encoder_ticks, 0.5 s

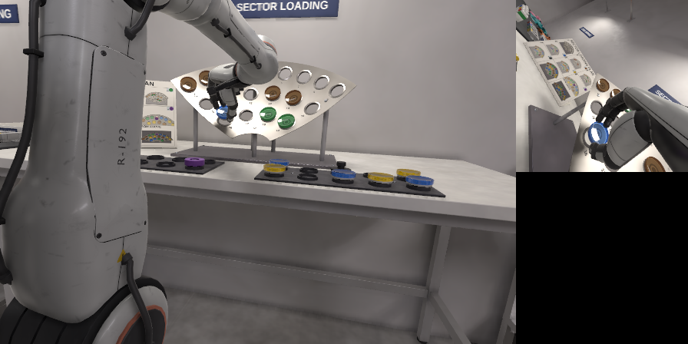R joints 7 1 97 69 47 -123, 736 95 1010, 68 18 -71, 45 66 60, 46, tips 21 33 176, 34 99 178, 8 100 177, -14 60 79, -31 59 72. Torso joints 203. Base. Camera -144 -202 1007, 96 20 -21, 21 -98 5
2129,2059,3157,2835,2584,643,46,21,33,176,34,99,178,8,100,177,-14,60,79,-31,59,72,203,0,0,2048

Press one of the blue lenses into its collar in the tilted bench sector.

2125,2065,3157,2843,2577,637,31,25,70,165,32,80,173,8,82,171,-14,61,79,-30,59,72,203,0,0,2048
